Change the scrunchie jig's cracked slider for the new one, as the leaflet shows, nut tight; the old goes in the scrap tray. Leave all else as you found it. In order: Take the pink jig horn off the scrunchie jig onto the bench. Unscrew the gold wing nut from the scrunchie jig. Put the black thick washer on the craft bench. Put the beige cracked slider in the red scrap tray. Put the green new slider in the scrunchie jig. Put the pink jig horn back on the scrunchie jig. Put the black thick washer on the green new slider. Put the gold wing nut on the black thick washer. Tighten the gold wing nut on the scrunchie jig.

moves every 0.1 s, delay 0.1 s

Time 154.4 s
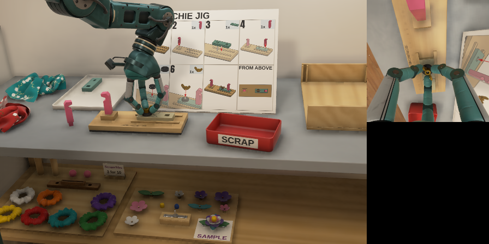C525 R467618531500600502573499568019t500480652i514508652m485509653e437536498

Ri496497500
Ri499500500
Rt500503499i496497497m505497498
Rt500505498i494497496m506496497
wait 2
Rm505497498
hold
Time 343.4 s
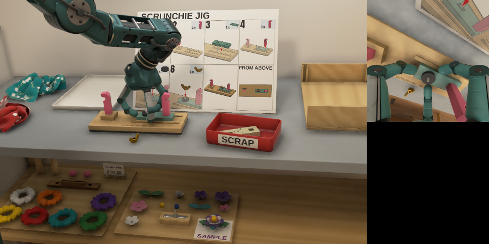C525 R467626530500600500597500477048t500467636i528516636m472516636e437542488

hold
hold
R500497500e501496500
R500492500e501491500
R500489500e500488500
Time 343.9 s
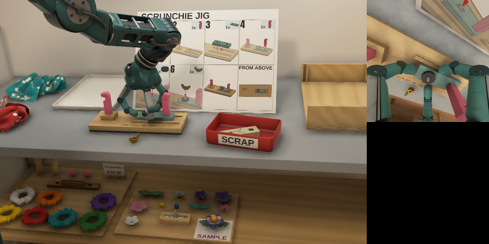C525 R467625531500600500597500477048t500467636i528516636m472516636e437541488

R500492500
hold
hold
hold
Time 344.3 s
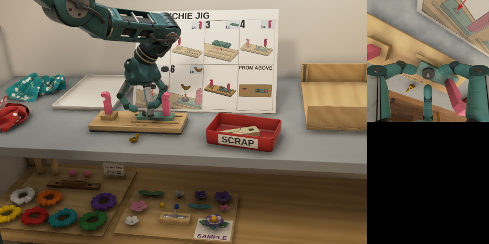C525 R467622531500600500597500477048t500467636i528516636m472516636e437538488

R500499500
R499495500500501500500
R498491500500503500500
R497485499500504500500
R498481498500505500500
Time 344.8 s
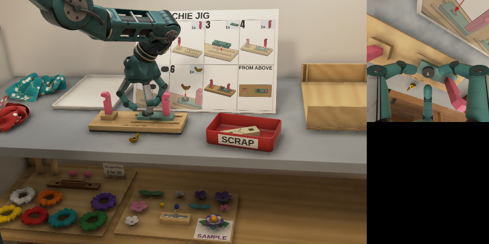C525 R466620531500600500597500475048t500467636i528516636m472516636e435540487

R498480497500507500500
R497480496500510500500
R496482496500511501500
R497486494500512501500
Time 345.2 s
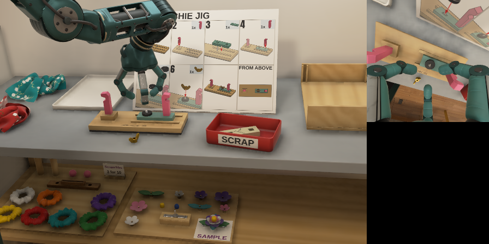C525 R465611530500600500593500464048t500467636i528516636m472516636e430545482

R496490490500512500500
R495493486500512500500
R493499479500512500500
R492504473500511500500
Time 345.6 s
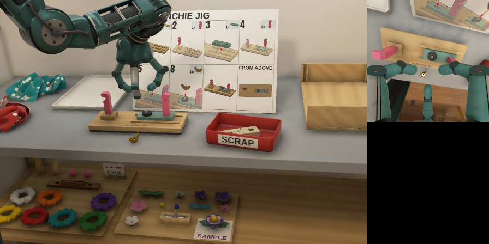C525 R463606525500600500585500448048t500467636i528516636m472516636e425549477

R493510473500507500500
R495515476500504500500
R497517481499500500500
R498516485499498500500
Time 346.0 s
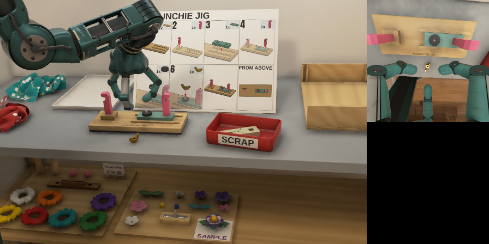C525 R460610514500600501578501438048t500467636i528516636m472516636e418554468

R498513490500498500500
R498509493500498500500
R499505496
hold
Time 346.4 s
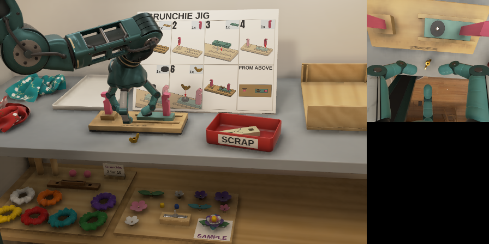C525 R459616509500600501580500440048t500467636i528516636m472516636e416555466

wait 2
Rt500498502i502501502m498501502
Rt500488511i511506511m489507511
Rt500471516i528516517m472516517
Rt500461514i537521514m463521514
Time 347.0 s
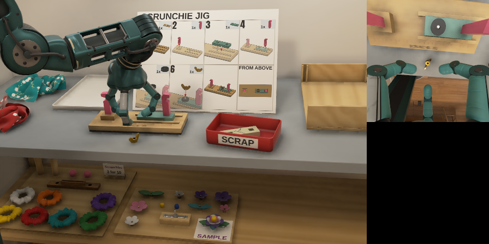C525 R459617509500600500580500441054t500464640i530518639m470518639e416555466

Rt500464506i533519506m467519506
Rt500475500i521512500m479512500
hold
hold
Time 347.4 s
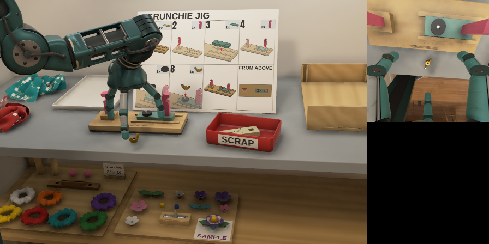C525 R459617509500600500580500441143t500421653i569540653m430540653e416555466

hold
Rt500499500
Rt500511500i495497500m505497500
R501501500t500513500i490494500m510494500
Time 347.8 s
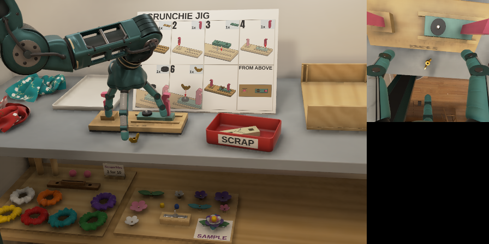C525 R459617509500600500580500441148t500416652i573542652m427542653e416555466

R501502500500501500500i490494500m510494500
R500502499t500507500i491495500m509495500
R500503499500501500500t500505500i490494500m509495500
R500504500t500505500i490494500m509495500
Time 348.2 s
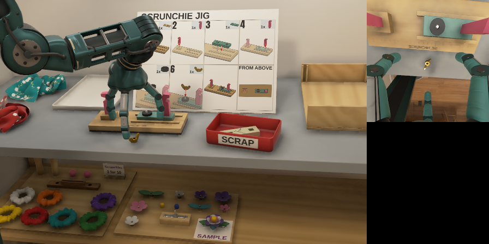C525 R460617509500600500580500440126t500429653i562536653m438536653e416555466

R500505500500501500500t500505500i490494500m509495500
R500507500t500506500i490494500m509495500
R501508499500501500500t500507500i490494500m510495500
R501508499t500508500i490494500m510494500
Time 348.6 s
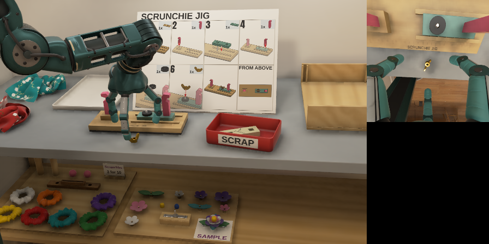C525 R460620508500600500579500439104t500436653i550529653m448530653e416555466

R500509500t500508500i490494500m510494500
R500509501t500508500i490494500m510494500
R500509500t500508500i489494500m510494500
R500509500t500509500i489494500m511494500
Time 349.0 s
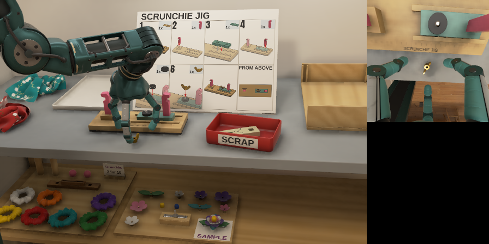C525 R460624508500600500579500438080t500446653i539522653m460523653e417555466

R500509499t500511500i489494500m511494500
R500507499t500512500i490494500m511494500
R500505500t500512500i495497500m505497500
Rt500513500i496497500m505497500
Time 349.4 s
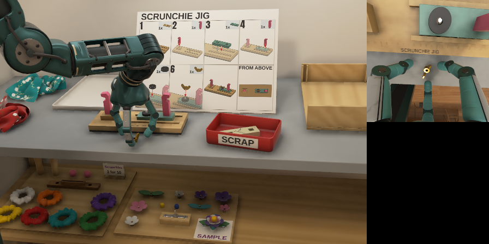C525 R460627508500600500579500438053t500458653i526515653m472516653e418555466

Rt500513500m504498500
Rt500502499i495497498m506497498
Rt500504498i492495497m509495497
R500501500t500501500i499499500m501499500
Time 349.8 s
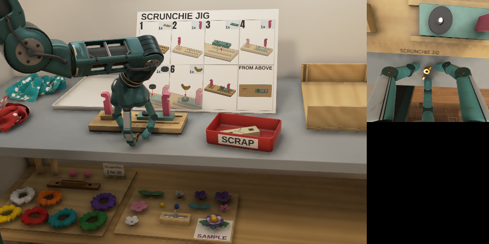C525 R460628508500600500579500438036t500472653i522513653m478513653e418555466

R500503500t500506499i497498499m503498499
Rt500506499i497498499m503498499
R499501500t500501501i503502501m497502501
Rt500499501
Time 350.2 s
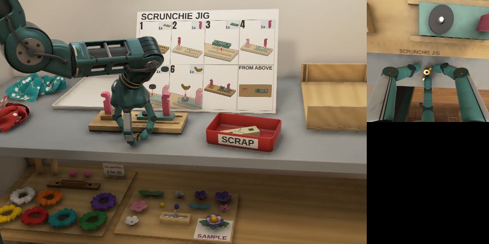C525 R460629508500600500579500438027t500475651i517510651m482510651e418554467

hold
hold
Rt500505500i496498500m504498500
Rt500505500
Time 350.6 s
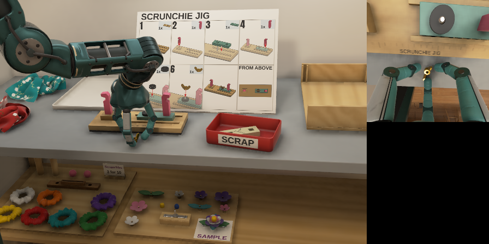C525 R460629508500600500579500438033t500475652i521512652m479512652e418555466

Rt500505500
Rt500505500i496497500m504498500
Rt500505500i496498500m504498500
Rt500505500i496498500m504498500
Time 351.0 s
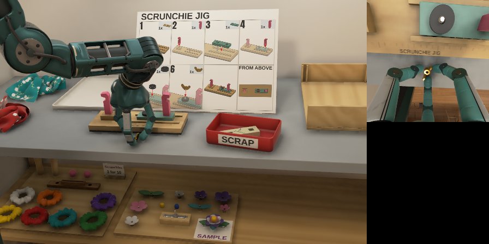C525 R460629508500600500579500438021t500481652i516509652m483510652e418555466

Rt500505500i496498500m504498500
Rt500505500i496498500m504498500
Rt500499500i498499500m504497500
Ri500500499m505497500
Rt500499499i500500499m506497499
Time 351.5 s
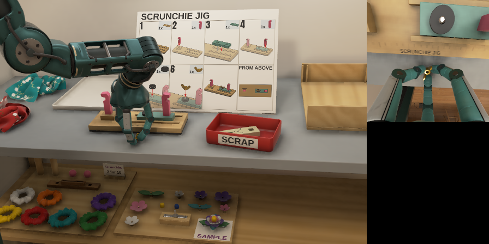C525 R460629508500600500579500438013t500485653i513508653m487508653e418555466

Rt500506498i496497498m503498498
Rt500510496i491495496m505497496
Rt500508497i493496497m502499498
Rm502498498
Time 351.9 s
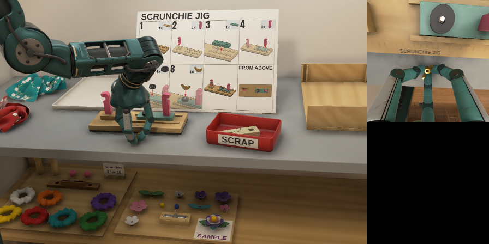C525 R460629508500600500579500438010t500485653i512507652m491505652e418555466

Rt500506498m502498499
Ri494496497
hold
Ri494495497m502497498
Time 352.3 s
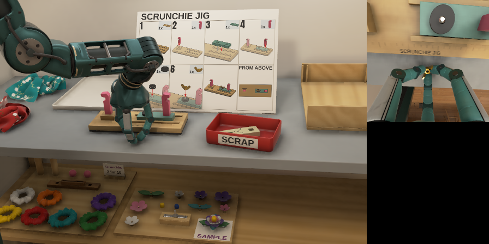C525 R460629508500600500579500438010t500485653i512507652m490506652e418555466

Ri494495497m502497498
Rt500507497i494494497m502497498
Ri494494496m502497498
Ri494494496m502497499
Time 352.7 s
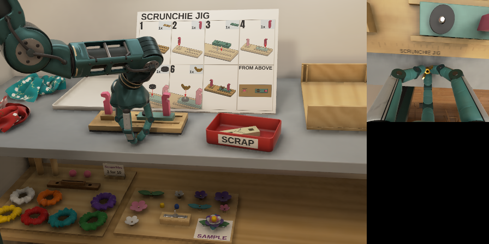C525 R460629508500600500579500438009t500485653i512507652m491505651e418555466

Ri494494496m502497499
Ri494493496m502497499
Ri494493496m502497498
Rt500508497i493493496m502496498
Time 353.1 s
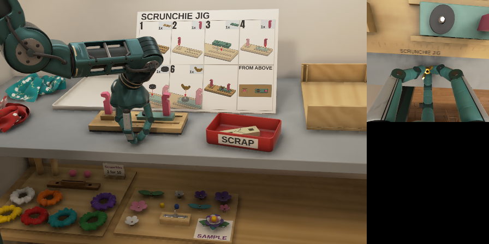C525 R460629508500600500579500438009t500485653i512507652m490506652e418555466

Ri493493496m502496499
Ri493493496m502496499
Rt500508496i493492495m502496498
Ri493492495m502496498
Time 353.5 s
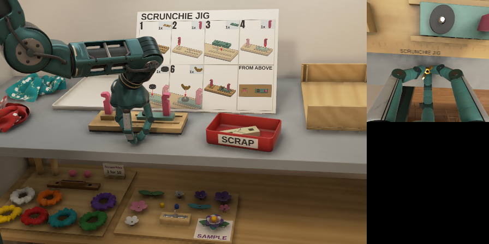C525 R460629508500600500579500438009t500485653i512507652m490506652e418555466

Ri493492495m502496498
Ri493492495m502496498
R501499500i493492495m502496498
R501497500i493492496m501496499
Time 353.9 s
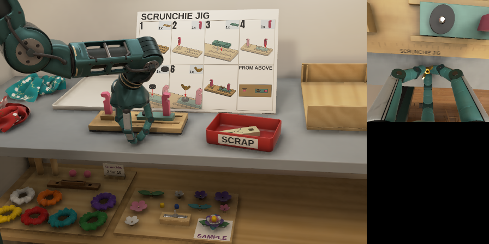C525 R460629508500600500579500438009t500485653i512507652m491505652e418555466

R500495500i493492495m501496499
R499493500i493492495m501496499
R499491500i493492495m501496498
R500491500i493492495m501496498
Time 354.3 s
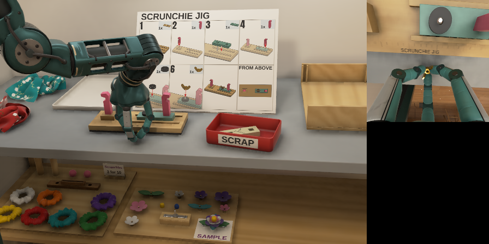C525 R460627508500600500579500438009t500485653i511507652m490506652e417555466

R500493500i493492496m501496499
Ri493492495m501496499
R500499500i493492495m501496499
Ri493492495m502496498
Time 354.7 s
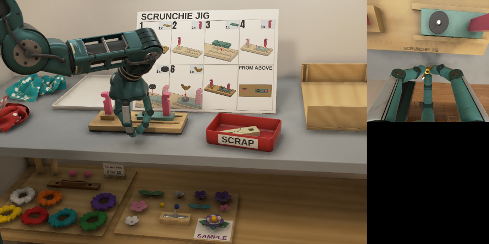C525 R460624508500600500579500438009t500485653i512507652m490506652e417555466

Ri493492495m501496498
R500498501i493492496m501496499
R501494502i493492495m501496499
R501489504i493492495m501496499
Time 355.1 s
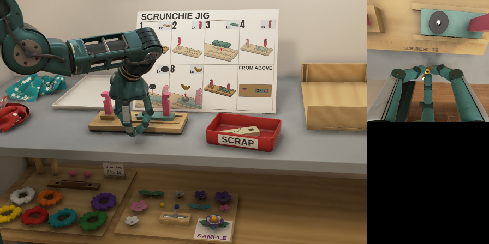C525 R460623508500600500579500438009t500485653i511507652m490506651e417555466

R501485505i493492495m502496499
R502485509499498500500i493492495m501496499
R504488515499495500500i493492496m501496499
R505492522500491500500i493492495m501496498
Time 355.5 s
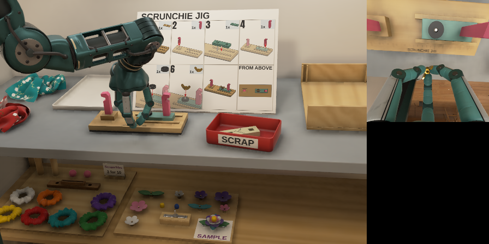C525 R460618511500600500579500439009t500485653i511507652m490506652e418554467

R506496526500488500500i493492495m501496498
R507499526500486500500i493492495m501496498
R507500522500485500500i493492495m501496499
R506500516500484500500i493492495m501496499
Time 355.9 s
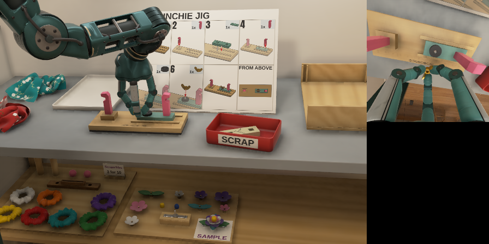C525 R463616521500600499589499454009t500485653i511507652m490506651e425550476

R506500511501484500500i493492495m501496499
R506500508501484500500i493492496m501496499
R506500508500484500500i493492496m501496499
R505500507500483500500i493492496m501496499
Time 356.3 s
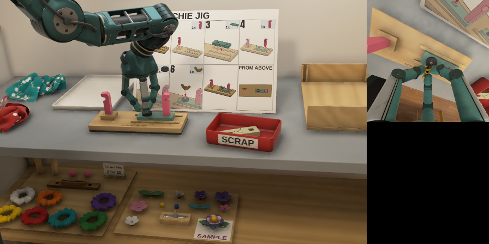C525 R466616527500600500597500477009t500485653i511507652m490506652e432544483

R504500505500483500500i493492495m501496499
R502500504500483500500t501509496i493492495m501496499
R501500503500484500500i493492495m501496499
R500500501500485500500i493492495m502496499
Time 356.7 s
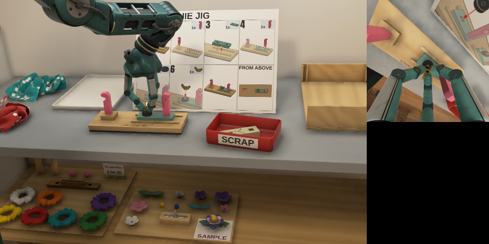C525 R468616529500600500600500503009t500485653i511507652m490506652e437538490

R500499501499487500500i493492495m502496499
R500500501499490500500i493492495m501496498
R500500501500493500500i493492495m501496498
R500500500500496500500i493492495m501496498
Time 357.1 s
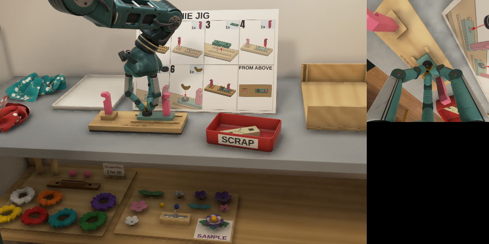C525 R468616530500600500597500522009t500486653i511507652m490506652e439534494

R500500500500498500500i493492495m501496499
Rt501509496i493492495m501496499
Rt501509496i493492495m501496499
Rt501509496i493492495m501496499
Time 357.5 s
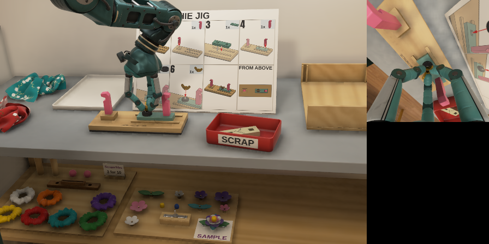C525 R468616530500600500596500527009t500486653i511507652m490506652e439533494

Rt501509496i493492495m501496499
R500501500t501509496i493492496m501496499
R500502500t501509496i493492496m501496499
R500502500t501509496i493492496m501496499
